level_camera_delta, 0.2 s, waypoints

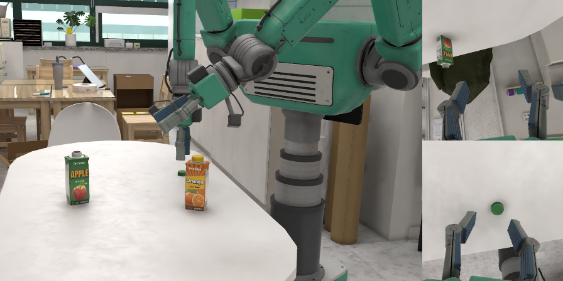R -65 338 1353, 1 100 0, 16 0 99, 52. L -89 182 976, -80 58 -17, 21 1 -98, 76. Base. Camera 401, 1 22 98, 100 -3 0

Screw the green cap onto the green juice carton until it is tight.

R498512508500499501500 L486499513495475512500 B500500500
